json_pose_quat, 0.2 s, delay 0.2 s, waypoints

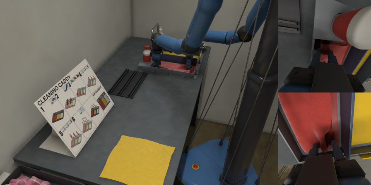R 439 -12 859, 0 0 -100, 65 -76 0, 47. L 545 173 860, 17 -20 -96, 63 -73 27, 28. Base. Camera -764 1094 1708, 71 -42 -56, -51 -86 0
{"right": {"position": [0.439, -0.012, 0.859], "rotation": [0.001, 0.937, 0.349, -0.001], "gripper": 0.047}, "left": {"position": [0.545, 0.173, 0.860], "rotation": [0.126, 0.930, 0.343, 0.047], "gripper": 0.028}, "base": [0.000, 0.000, 0.000]}

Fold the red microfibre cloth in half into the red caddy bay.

{"right": {"position": [0.439, -0.012, 0.878], "rotation": [0.002, 0.937, 0.349, -0.002]}, "left": {"position": [0.541, 0.176, 0.878], "rotation": [0.125, 0.930, 0.343, 0.048]}}
